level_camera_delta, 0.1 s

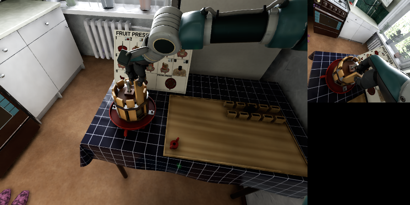R -57 330 377, -1 100 1, -69 -1 73, 5, tips 14 36 124, 24 55 125, 5 55 125, -10 43 56, -22 42 51. Base. Camera 597, 0 76 65, 100 0 0

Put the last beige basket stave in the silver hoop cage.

R500538500500500500495t502520493i498490496m500491495r500500500l501500500 B500500500
